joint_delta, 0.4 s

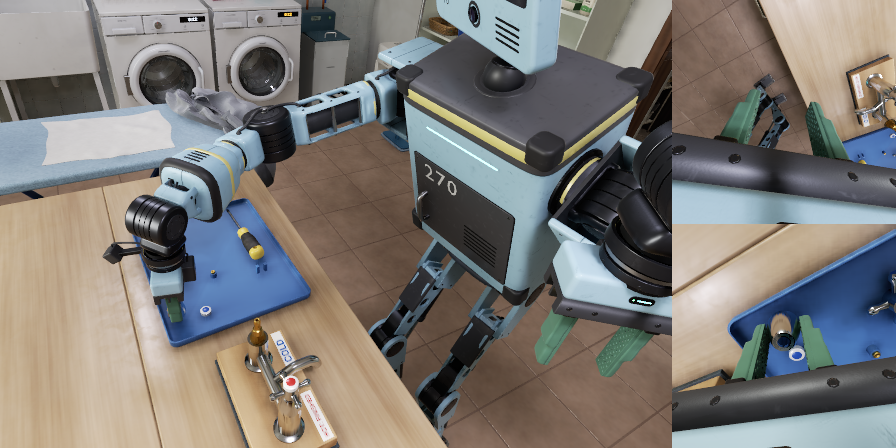R joints 100 13 -81 46 78 -87 52, 648 -157 901, 0 1 -100, -33 -94 0, 33. L joints 152 67 -99 107 -65 113 -91, 390 372 1214, 0 1 -100, 71 -71 0, 50. Torso joints 455. Base. Camera 755 427 1563, -49 -61 -63, -82 57 9

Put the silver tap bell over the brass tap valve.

R558491516584525424590494 L500500500500500500499500 B500500500
